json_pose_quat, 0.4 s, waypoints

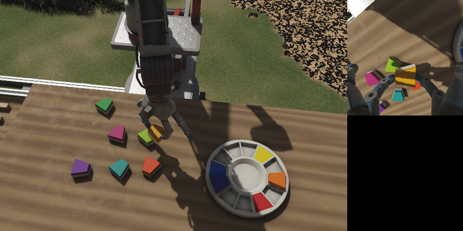R 745 124 935, 0 0 -100, 52 86 0, 126, tips 18 -98 131, 18 104 128, -18 29 148, -18 -29 147. Camera 1249 227 1716, -57 -7 -82, -12 99 0
{"arm": {"position": [0.745, 0.124, 0.935], "rotation": [0.000, -0.269, -0.963, 0.002], "gripper": 0.126, "thumb": [0.018, -0.098, 0.131], "index": [0.018, 0.104, 0.128], "middle": [-0.018, 0.029, 0.148], "ring": [-0.018, -0.029, 0.147]}}

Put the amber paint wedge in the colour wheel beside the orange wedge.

{"arm": {"position": [0.755, 0.214, 0.935], "rotation": [0.001, -0.140, -0.990, 0.000], "thumb": [0.018, -0.098, 0.132], "middle": [-0.018, 0.015, 0.145], "ring": [-0.018, -0.015, 0.143]}}
